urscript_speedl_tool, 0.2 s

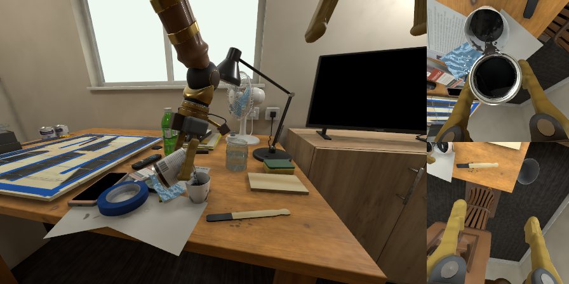R 185 -80 201, 0 100 0, 98 0 -19, 100. L -81 159 307, -28 95 -15, 49 0 -87, 64. Camera 268, 0 30 95, 100 0 0

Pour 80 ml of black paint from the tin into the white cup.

speedl(in_tool([0.000, 0.000, 0.000, 0.00, 0.00, 0.00]), a=5) # right
rq_move(0) # right
speedl(in_tool([-0.003, -0.001, 0.003, -0.01, 0.09, 0.00]), a=5) # left
rq_move(119) # left
